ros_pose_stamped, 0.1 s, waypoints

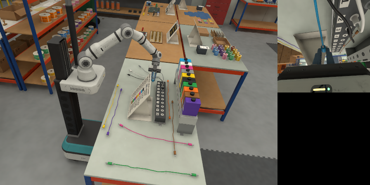R 623 98 142, -3 -71 -70, 100 -4 -1, 13. Base. Camera 599 -1275 1066, -5 78 -62, 99 12 7
pose: {position: {x: 0.6230, y: 0.0984, z: 0.1423}, orientation: {x: 0.663, y: 0.641, z: -0.280, w: 0.266}}
gripper: {position: 0.0131}
base: {forward: 0.0000, left: 0.0000, turn_left: 0.000}

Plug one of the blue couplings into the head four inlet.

pose: {position: {x: 0.6622, y: 0.0922, z: 0.1904}, orientation: {x: 0.682, y: 0.686, z: -0.180, w: 0.180}}
gripper: {position: 0.0005}
base: {forward: 0.0001, left: 0.0000, turn_left: 0.000}
